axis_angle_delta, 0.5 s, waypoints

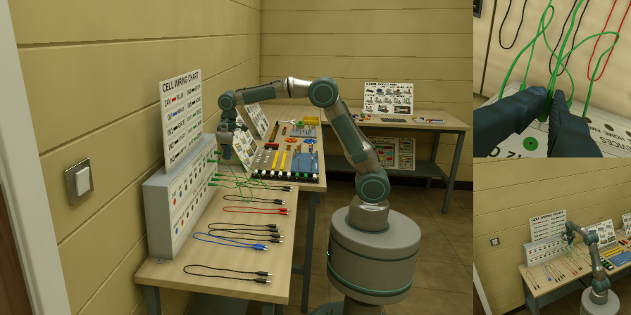R 632 10 202, 6 -6 -100, -17 98 -6, 9. Base. Camera 124 1365 716, 31 -89 -34, -95 -32 0

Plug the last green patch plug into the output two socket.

position: 2.0 0.2 -0.4; rotation: -0.12 -0.43 -0.90 1.5; gripper: 0.4
base: 0.0 0.0 0.0
